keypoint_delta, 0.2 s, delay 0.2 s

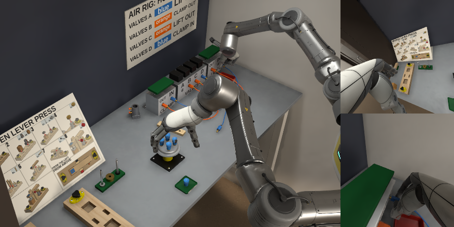R 291 1232 1844, -28 95 14, 66 8 75, 0, tips 18 39 121, 19 62 123, 7 49 68, -11 47 60. L 42 921 965, 0 100 0, 100 0 6, 104, tips 9 10 133, 25 -112 135, 6 -113 135, -11 -113 131. Base. Camera 1276, 2 64 77, 100 -3 0

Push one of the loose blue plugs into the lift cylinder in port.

R490501508502500503496500496t503525489i505477485m500499501r500500500 L500500501499500499499501499 B500500500
